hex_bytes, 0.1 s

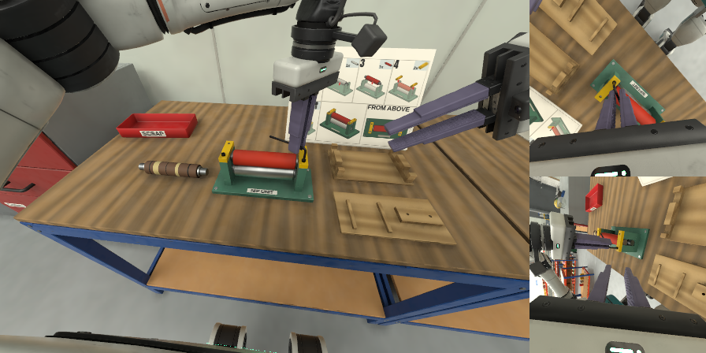R 232 173 269, -82 57 8, 56 82 -6, 30. L 71 231 323, -1 100 -1, -70 -2 -71, 9. Base. Head 6 46. Camera 376, 0 72 70, 100 0 0

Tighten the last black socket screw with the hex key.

800800800800800800C468017E67FA8077F78FAFFF800800800800800
